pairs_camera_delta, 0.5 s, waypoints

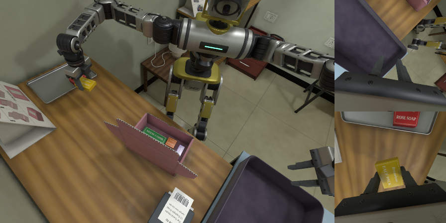R -386 -132 781, -11 57 82, 33 -76 57, 54. L 385 192 499, -30 43 85, 14 -86 48, 35. Base. Camera 1500, 11 -57 -82

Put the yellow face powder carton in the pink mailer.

R: position x=+112 y=+83 z=-50 rotation rx=+3.5 ry=-17.3 rz=-25.2 grip=-8 | L: position x=+0 y=+0 z=+0 | base forward=+0 left=+0 turn_left=+0.0
